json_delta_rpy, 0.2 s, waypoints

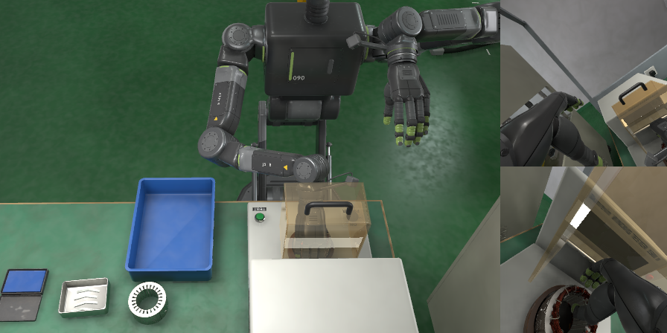R 599 -31 77, 9 0 -100, 100 0 9, 42, tips 15 17 124, 21 77 125, 4 72 125, -12 77 122, -28 79 109. L 504 112 427, 42 0 -91, -91 0 -42, 96, tips 15 12 123, 21 -104 125, 4 -106 125, -13 -107 121, -28 -104 103. Camera 1212 -212 1178, -63 1 -78, 1 100 1

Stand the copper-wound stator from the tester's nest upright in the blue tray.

{"right": {"position": {"x": 6.0, "y": -1.5, "z": -25.8}, "rotation": {"roll": 0.0, "pitch": 0.8, "yaw": 0.0}, "grip": 0.37, "thumb": {"thumb_x": -0.1, "thumb_y": 4.5, "thumb_z": 0.0}, "index": {"index_x": 0.0, "index_y": -3.3, "index_z": 0.0}, "middle": {"middle_x": 0.0, "middle_y": -3.0, "middle_z": 0.0}, "ring": {"ring_x": 0.0, "ring_y": -4.4, "ring_z": 0.0}, "little": {"little_x": 0.0, "little_y": -4.6, "little_z": 0.0}}, "left": {"position": {"x": 4.9, "y": -0.4, "z": -1.6}, "rotation": {"roll": 0.0, "pitch": 0.2, "yaw": 0.0}, "thumb": {"thumb_x": 0.1, "thumb_y": 0.1, "thumb_z": 0.0}, "index": {"index_x": 0.0, "index_y": -1.6, "index_z": 0.1}, "middle": {"middle_x": 0.1, "middle_y": -0.2, "middle_z": -0.1}, "ring": {"ring_x": 0.1, "ring_y": 0.2, "ring_z": -0.4}, "little": {"little_x": -0.1, "little_y": -1.0, "little_z": -0.8}}}
